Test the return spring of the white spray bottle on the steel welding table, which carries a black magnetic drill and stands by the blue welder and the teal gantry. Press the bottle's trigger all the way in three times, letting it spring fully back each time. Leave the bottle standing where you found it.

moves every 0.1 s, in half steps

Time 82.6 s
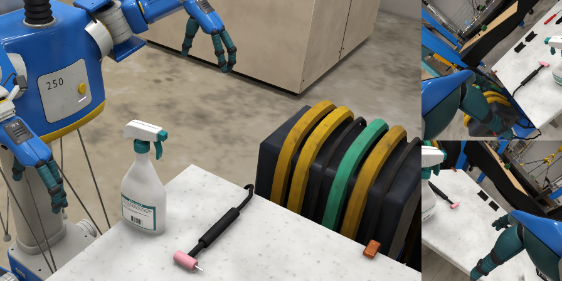C535 R430654431500600500580500441096t515488623i521606624m504606625e336643448 L502633524500600500420500559096t515512623i521394624m504394625e508614613

R499496504 L499498504
Lm500502500
Li498500500m500519499
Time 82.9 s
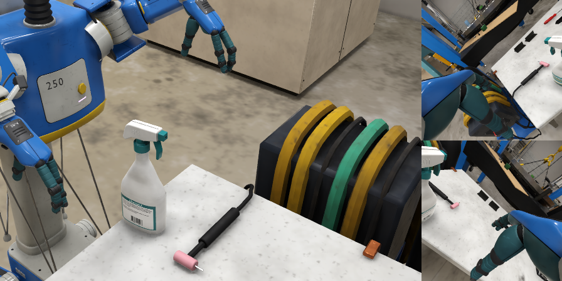C535 R430654431500600500580500441096t515488623i521606624m504606625e336643448 L502633524500600500420500559096t515512623i521394624m504395625e508614613

Li496500500m500544485
Li495500500m501556462
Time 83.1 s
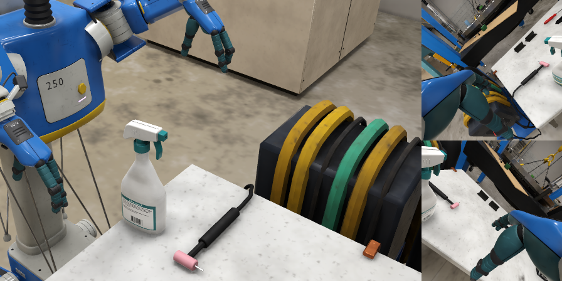C535 R430654431500600500580500441096t515488623i521606624m504606625e336643448 L502633524500600500419500559087t515512623i519395624m504425619e508614613

Li496500500m502543456
Lm502520467
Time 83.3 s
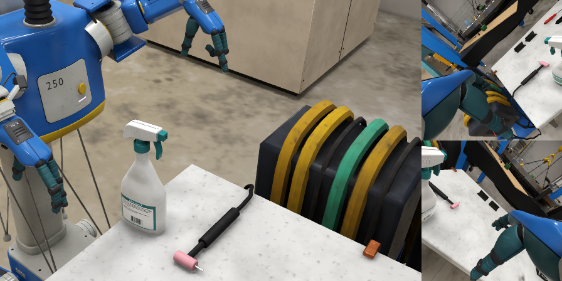C535 R430654431500600500580500441096t515488623i521606624m504606625e336643448 L502633524500600500419500559073t515512623i516395624m505454587e508614613

hold
Lm500502493
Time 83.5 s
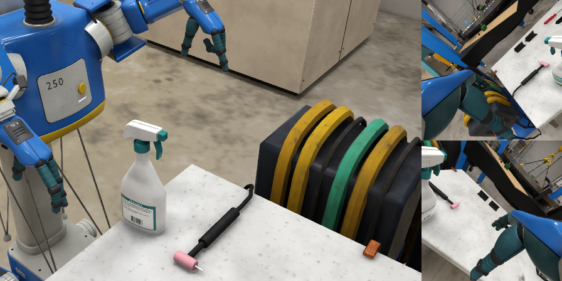C535 R430654431500600500580500441096t515488623i521606624m504606625e336643448 L502633524500600500419500559072t515512623i516395624m506456579e508614613

Lm500500495
R498498502 L497500496495500503500m500500496
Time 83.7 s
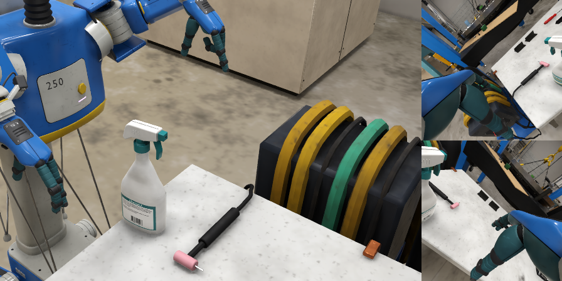C535 R430654431500600500580500441096t515488623i521606624m504606625e336643448 L502633524500600500419500559072t515512623i516395624m506456575e508614613

L492506489485498509500
L486514480474496515500
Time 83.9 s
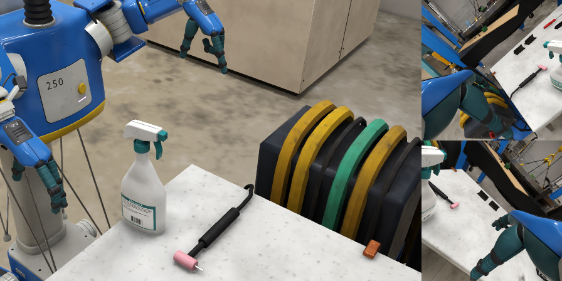C535 R430654431500600500580500441096t515488623i521606624m504606625e336643448 L501634522496600494419500559072t515512623i516395624m506456574e509615614

L483520475469496520500
L480522471466496523500
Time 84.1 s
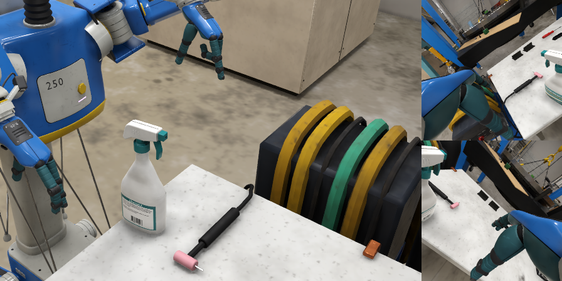C535 R430654431500600500580500441096t515488623i521606624m504606625e336643448 L499637518489598483418501557072t515512623i516395624m506456574e510617615

L478522472466496523500
L478524470463496521500
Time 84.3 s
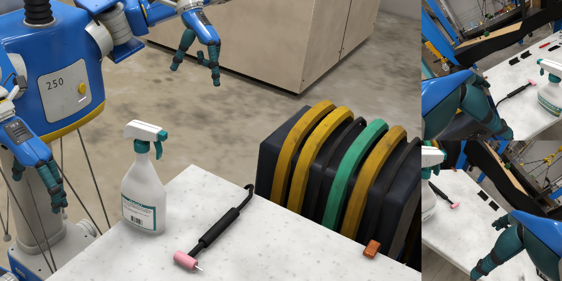C535 R430654431500600500580500441096t515488623i521606624m504606625e336643448 L496639515482594471417502556072t515512623i516395624m506456574e511621617

L480524469463496521500
L480524471466496523500
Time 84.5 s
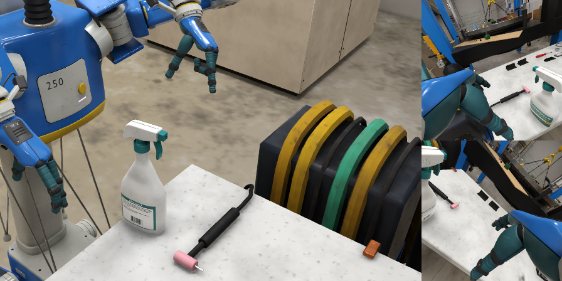C535 R430654431500600500580500441096t515488623i521606624m504606625e336643448 L494641511476588460416502555072t515512623i516395624m506456574e512625619

L480522471466496523500
L478522470465496521500
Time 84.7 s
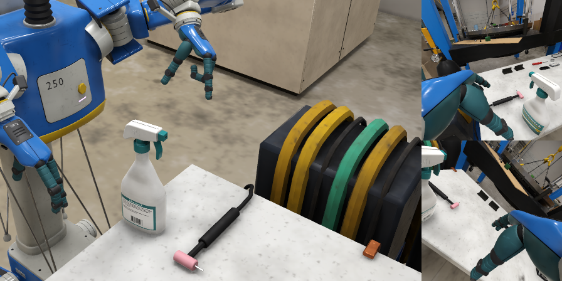C535 R430654431500600500580500441096t515488623i521606624m504606625e336643448 L492643507471581450415502553072t515512623i516395624m506456574e513629620

L477524468463496521500e510544508
L477524468464496523500e509544504
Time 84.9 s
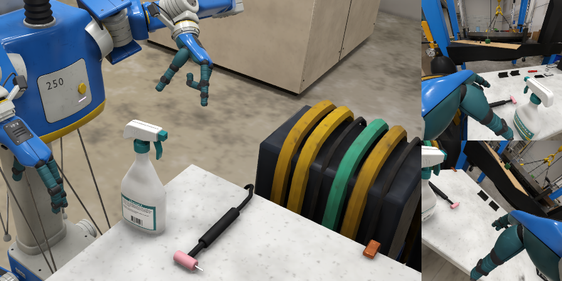C535 R430654431500600500580500441096t515488623i521606624m504606625e336644448 L490646503466572440414503551072t515512623i516395624m506456574e514633621

L477524468464496523500
L477524466466496523500
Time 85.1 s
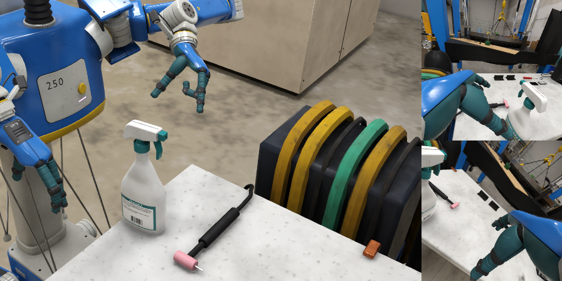C535 R430654431500600500580500441096t515488623i521606624m504606625e336643448 L487648499462561431413502550072t515512623i516395624m506456574e515637621

L477524466465496521500
L477522466465496521500
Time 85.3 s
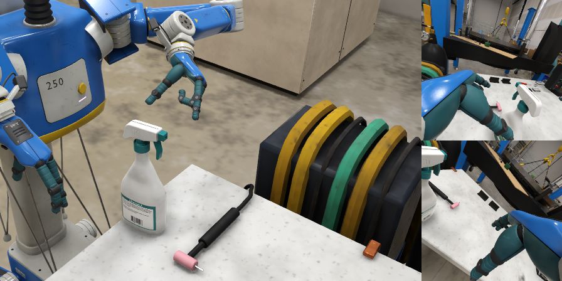C535 R430654431500600500580500441096t515488623i521606624m504606625e336644448 L485650495459550424413502549072t515512623i516395624m506456574e516644619

L475524466464496523500
L478520470467496521500
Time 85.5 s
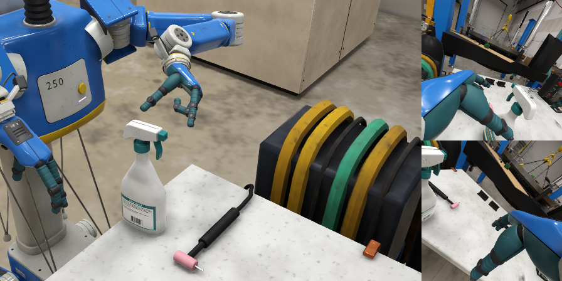C535 R430654431500600500580500441096t515488623i521606624m504606625e336643448 L483652491456538418412500548072t515512623i516395624m506456574e517653616

L481516475473496518500
L489508484482498510500
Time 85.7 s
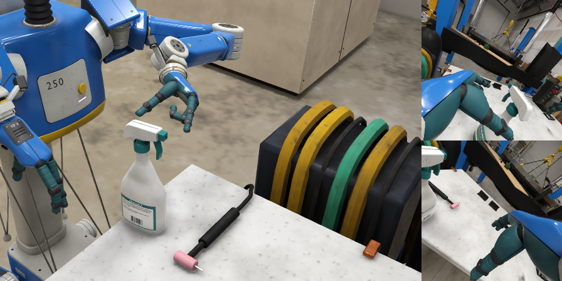C535 R430654431500600500580500441096t515488623i521606624m504606625e336643448 L481653489455528415411500547072t515512623i516395624m506456574e517661613

hold
hold
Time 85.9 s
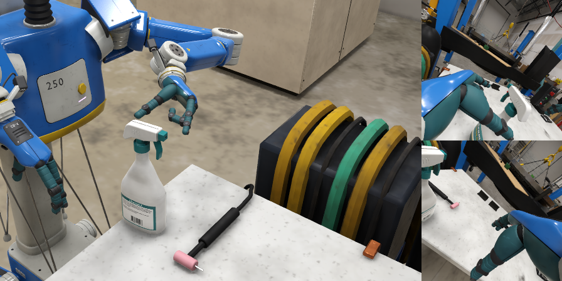C535 R430654431500600500580500441096t515488623i521606624m504606625e336643448 L481653488455526415411500547072t515512623i516395624m506456574e516665612

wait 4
L499496504
hold
hold
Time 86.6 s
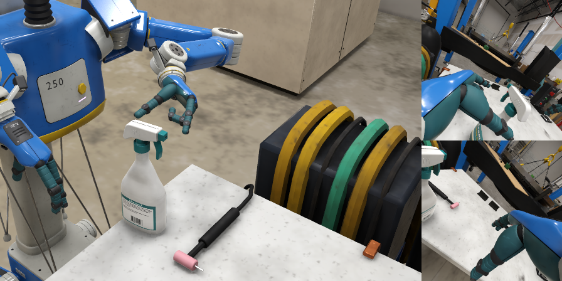C535 R430654431500600500580500441096t515488623i521606624m504606625e336643448 L481653488455526415411500547072t515512623i516395624m506456574e516665612

hold
L504510497
L504522487498502500500
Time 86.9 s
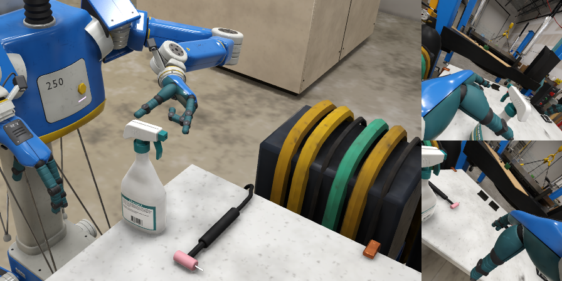C535 R430654431500600500580500441096t515488623i521606624m504606625e336643448 L481654488455526415411500546072t515512623i516395624m506456574e516665612

L493528467498504502500e496522470
L482522451
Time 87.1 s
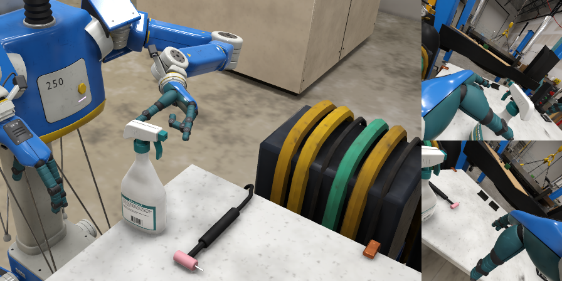C535 R430654431500600500580500441096t515488623i521606624m504606625e336643448 L481657485454525415412500548072t515512623i516395624m506456574e516668610

L476512450500502500500
L478504460
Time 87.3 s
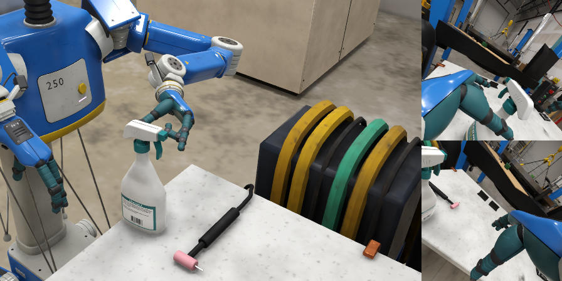C535 R430654431500600500580500441096t515488623i521606624m504606625e336643448 L478659479453525415413500548072t515512623i516395624m506456574e515670603

L482498471
L484496479
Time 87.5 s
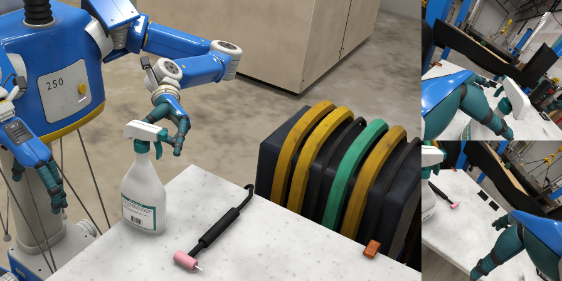C535 R430654431500600500580500441096t515488623i521606624m504606625e336643448 L477659476453526415413500548072t515512623i516395624m506456574e514670599

L486496482
L489496486
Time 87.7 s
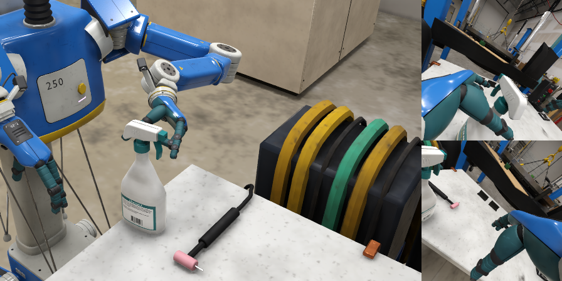C535 R430654431500600500580500441096t515488623i521606624m504606625e336643448 L475659474453526415413500548072t515512623i516395624m506456574e514671596

L494496491
hold
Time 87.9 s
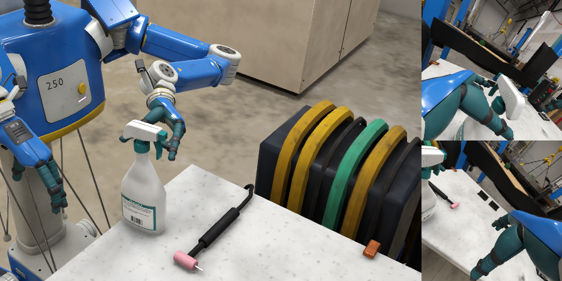C535 R430654431500600500580500441096t515488623i521606624m504606625e336643448 L475659472453526415412500548072t515512623i516395624m506456574e514671594

hold
hold
hold
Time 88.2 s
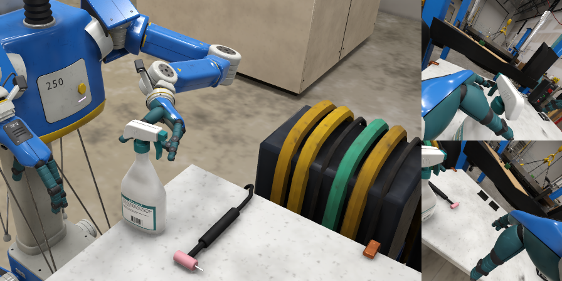C535 R430654431500600500580500441096t515488623i521606624m504606625e336643448 L475659472453526415412500548072t515512623i516395624m506456574e514671594

hold
Lt500489501i500517501
hold
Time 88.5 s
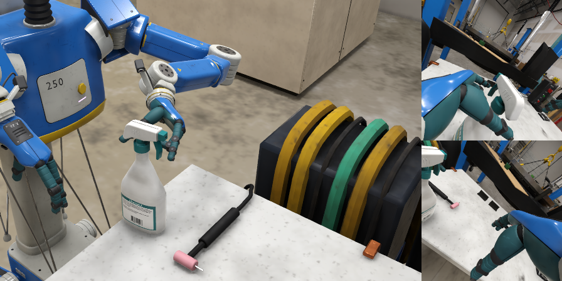C535 R430654431500600500580500441096t515488623i521606624m504606625e336643448 L475659472453526415412500548068t515510624i515398625m506456574e514671594

Lt500487501i500515501
Lt500488500i500512500
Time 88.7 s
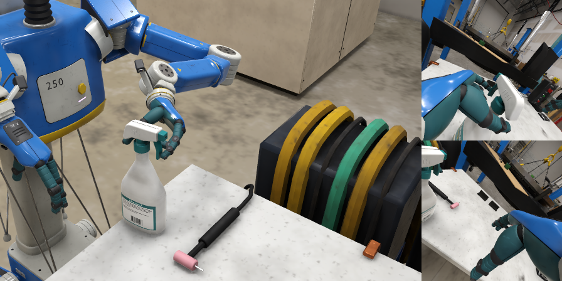C535 R430654431500600500580500441096t515488623i521606624m504606625e336643448 L475659472453526415412500548052t515501624i516411625m506456574e514671594

Lt500487500i500513500
Lt500487500i499500500
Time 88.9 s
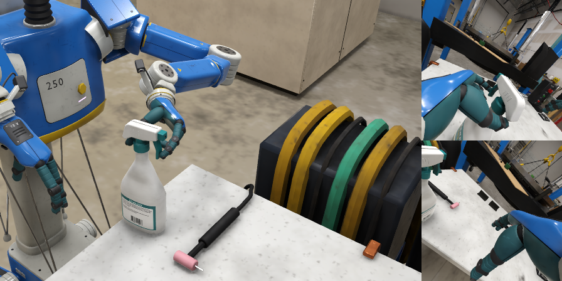C535 R430654431500600500580500441096t515488623i521606624m504606625e336643448 L475659472453526415412500548042t515494624i516416625m506456574e514671594

Lt500488500
Lt500496500i500507500
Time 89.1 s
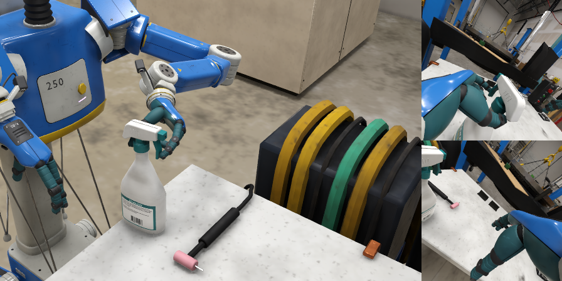C535 R430654431500600500580500441096t515488623i521606624m504606625e336643448 L475659472453526415412500548038t515488624i515413625m506456574e514671594

Lt501488499i502522498m500500497
Lt501479496i503533494
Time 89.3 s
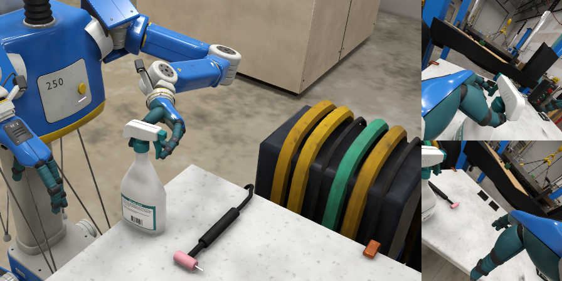C535 R430654431500600500580500441096t515488623i521606624m504606625e336643448 L475659472453526415412500548037t515488625i515417626m506456574e514671594

L499498504t502473495i503531494m500500497
L497496505t502469493i504527493m500500497
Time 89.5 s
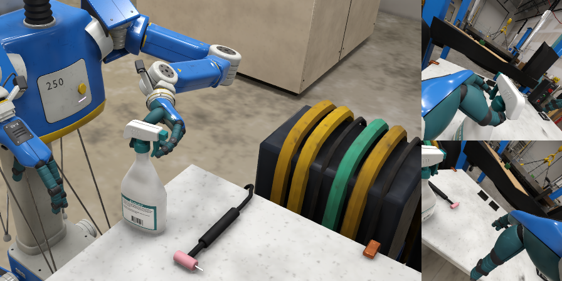C535 R430654431500600500580500441096t515488623i521606624m504606625e336643448 L475659472453526416413499548028t516485624i515427624m506456571e513671594

L495494507t501469492i504525494m500500497
L493494507m500500497
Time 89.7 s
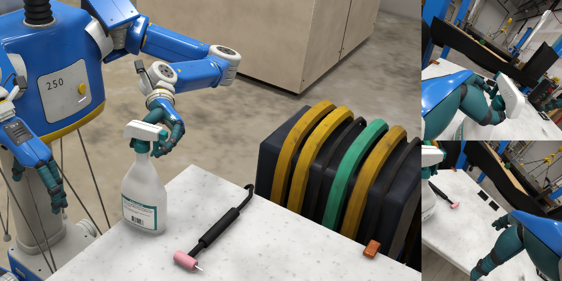C535 R430654431500600500580500441096t515488623i521606624m504606625e336643448 L474659472453526416412499548027t517483624i515426625m506456570e513672594

L493492507i503526493m500500497
L493494507t501472493i504528492m500500497
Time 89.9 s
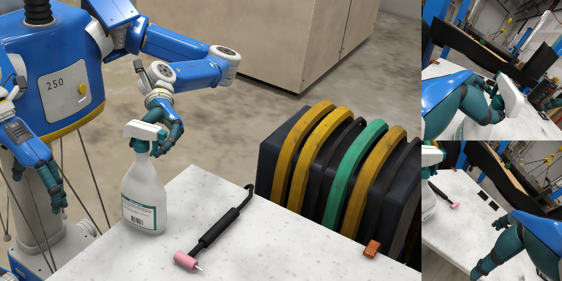C535 R430654431500600500580500441096t515488623i521606624m504606625e336643448 L474659473453526415412499548026t516482624i515425625m506456568e513672594

R499496504
Lm500500497
